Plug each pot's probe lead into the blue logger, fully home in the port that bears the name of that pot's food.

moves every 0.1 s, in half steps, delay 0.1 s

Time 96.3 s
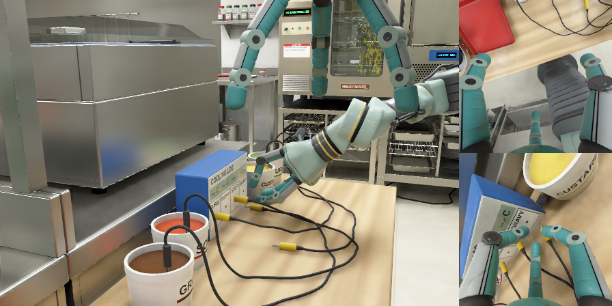C514 R515572452427563528559578478025t500480646i517510647m482511646e619523469 L521511348501600501521499598142t500582647i571459647m429459647e547463283

R497522496503510508500
R499520497504510506500
R500518496504508506500
R500514496
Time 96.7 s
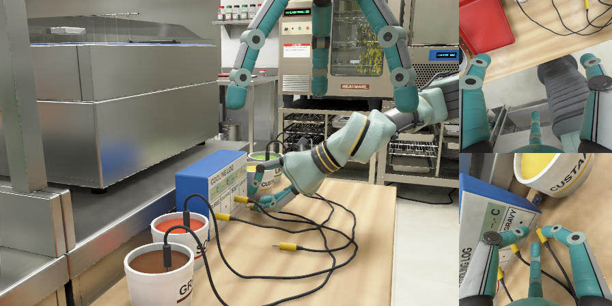C514 R514576452427560533554580476025t500480646i517510647m482510646e617527468 L521511348501600501521499598142t500582647i571459647m429459647e547463283

hold
hold
hold
R502498496500510500500t500501500i499499500m502499500
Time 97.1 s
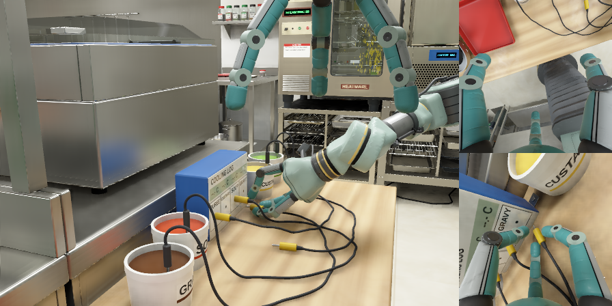C514 R514578452426558535553581475025t500480646i517510647m482510646e617529467 L521511348501600501521499598142t500582647i571459647m429459647e547463283

R503500495502518501500t500503499i496498498m504498499
R503500495502518501500t500503499i495498498
Rt500503499i496498498
R501500498m502499499
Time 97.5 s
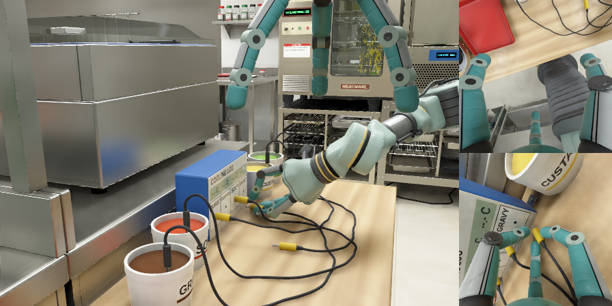C514 R514578451429558540551582472019t500482646i514508645m485509646e614530465 L521511348501600501521499598142t500582647i571459647m429459647e547463283

hold
R501500498i499499500
hold
hold
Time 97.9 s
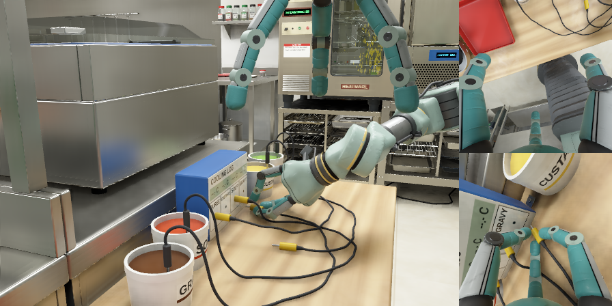C514 R514579451430558541550582471015t500484645i513507645m486507645e614531465 L521511348501600501521499598142t500582647i571459647m429459647e547463283

hold
Rt500501500
hold
Ri498500500
Rm501500500
hold
Rm502500500
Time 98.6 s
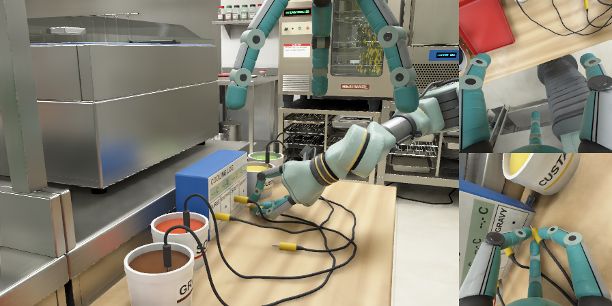C514 R514579451430558541550582471014t500485645i513506645m486507645e614531465 L521511348501600501521499598142t500582647i571459647m429459647e547463283

hold
Rt500501500
hold
Ri498500499
hold
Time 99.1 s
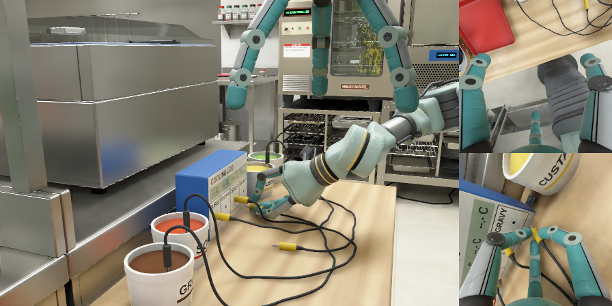C514 R514579451430558541550582471013t500485645i513506645m487506645e614531465 L521511348501600501521499598142t500582647i571459647m429459647e547463283

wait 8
R501498498
hold
hold
hold
hold
hold
hold
Ri498500500
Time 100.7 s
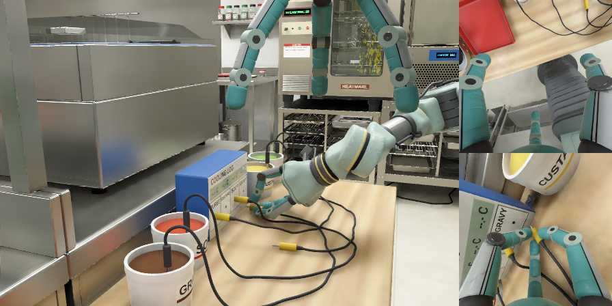C514 R514579451430558541550582471013t500486645i512506645m487506645e614531465 L521511348501600501521499598142t500582647i571459647m429459647e547463283

hold
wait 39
R500494500500500500500
R498492499i499500500
Rt500498501i501502501m499502501
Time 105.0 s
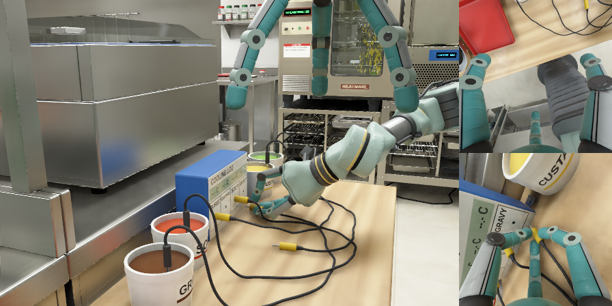C514 R514579451430558541550582471013t500486645i512506645m487506645e614531465 L521511348501600501521499598142t500582647i571459647m429459647e547463283

Rt500496501i503503501m498503501
R501494498t500496501i503503501m497502501
Rt500499501i501501501m500501501
Rm500500501
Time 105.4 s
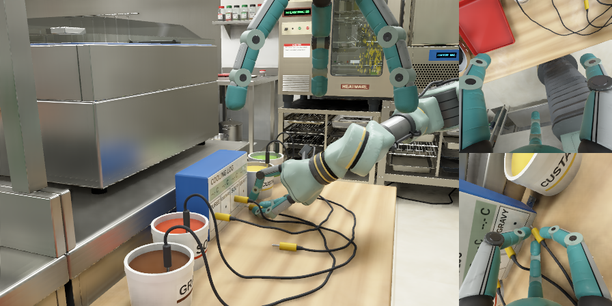C514 R514578452430558541550582471019t500482646i515508646m485508646e614531465 L521511348501600501521499598142t500582647i571459647m429459647e547463283

R501498498t500505500i497498500m504498500
R501500498t500504499i495497498m504497498
Rt500504498i494497497m505497497
R504498497t500503499i494497498m505497498
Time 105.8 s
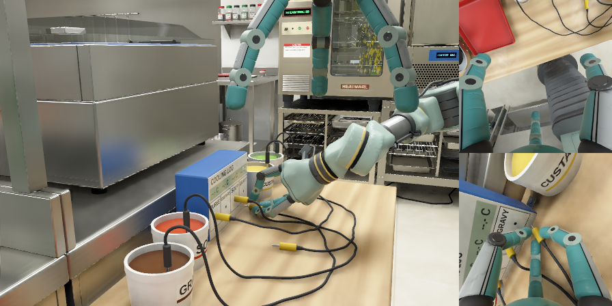C514 R514578452430558541550582471014t500486646i513507647m487507647e614531465 L521511348501600501521499598142t500582647i571459647m429459647e547463283

Ri495498498
Rt500501500m504499499
R501498498
Ri495499498m505499498
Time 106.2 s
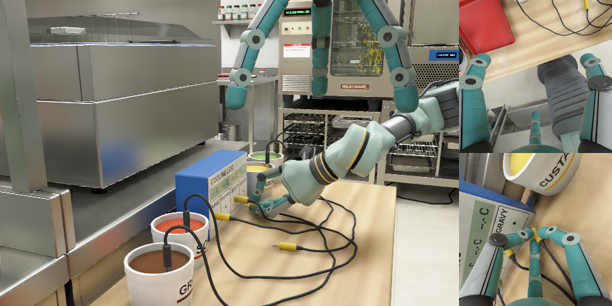C514 R514579452430558541550582471010t500488645i512505646m487506646e614531465 L521511348501600501521499598142t500582647i571459647m429459647e547463283

hold
R502498496
hold
hold
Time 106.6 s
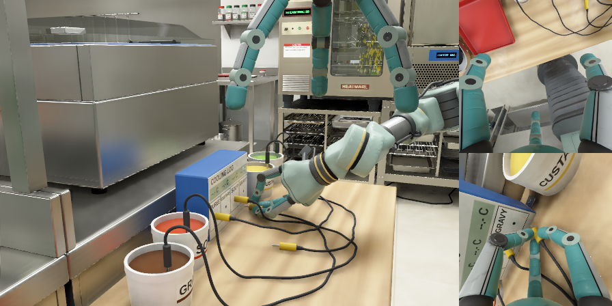C514 R514579452430558541550582471010t500489645i512505646m487506646e614531465 L521511348501600501521499598142t500582647i571459647m429459647e547463283

hold
R501498498
hold
Rt500498501i499502500m501501500
Ri499502501m501502501
hold
Rm502502501
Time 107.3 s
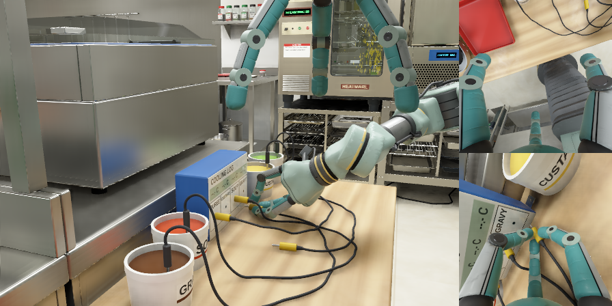C514 R514579452430558541550582471012t500487646i513506647m487506647e614531465 L521511348501600501521499598142t500582647i571459647m429459647e547463283

Ri498502500m502502500
hold
Ri497503499m503502499
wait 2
Ri496503500m503503500
hold
Ri496503499
Rm504502499
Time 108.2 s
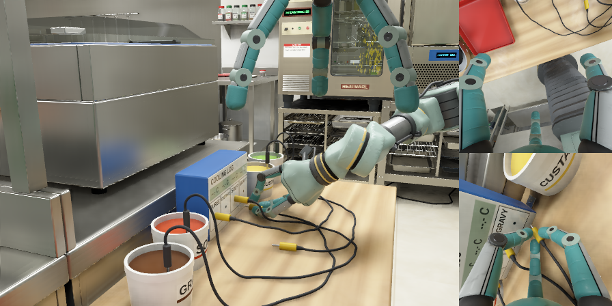C514 R514579452429558541550582471012t500487646i513507647m487507647e614531465 L521511348501600501521499598142t500582647i571459647m429459647e547463283

hold
Ri495502499
hold
R504498497
R504494497m504502499
R504490497e496490500
R504486497
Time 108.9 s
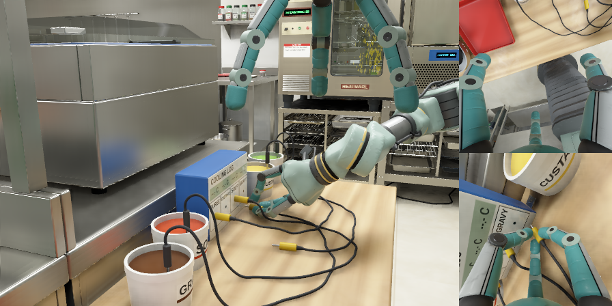C514 R514578452430558541550582471012t500487646i512507647m488507647e614531465 L521511348501600501521499598142t500582647i571459647m429459647e547463283

R504484495500498500500i495501498m505501498
R506482496500496500500
R506480496500492500500
R507476499498490499500i494499497m505499497
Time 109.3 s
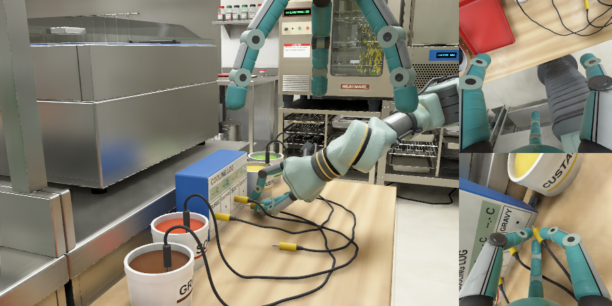C514 R515576451429558540551582472013t500487646i512509647m488509647e614529466 L521511348501600501521499598142t500582647i571459647m429459647e547463283

R506476501499488497500i494498497m506498497
R504474500499486497500
R504476500499484497500m506497498
R504476500498484499500i494498497
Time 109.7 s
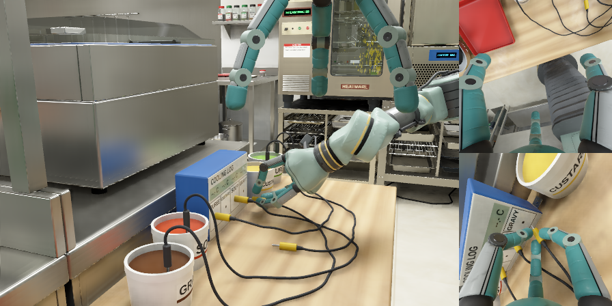C514 R516573451427559535553581475013t500487646i512508647m488508647e617526468 L521511348501600501521499598142t500582647i571459647m429459647e547463283

R504480502498486499500
R503484504498488499500i494498498m507498498
R501488503i494498498
R502492501500496500500m507498497
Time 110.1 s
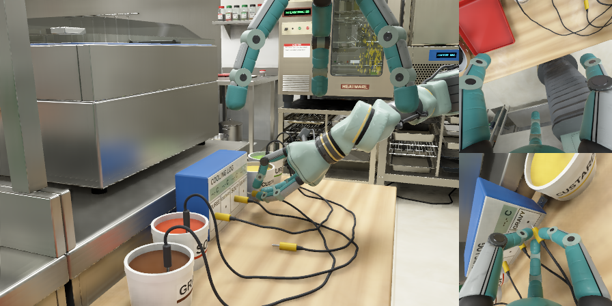C514 R516570452425560528556580478012t500487646i512507647m488507647e620523469 L521511348501600501521499598142t500582647i571459647m429459647e547463283

R501494498
Ri493498497
Rm507499497
hold
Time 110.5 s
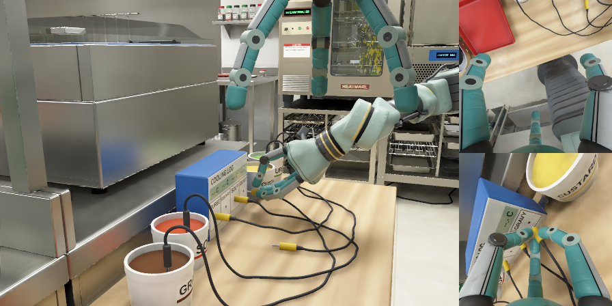C514 R516570452425560527556580479011t500487646i512507647m488506647e621522470 L521511348501600501521499598142t500582647i571459647m429459647e547463283

hold
R501498498502496501500
R500498500501492503500i492499497
hold
R499498502m507500497
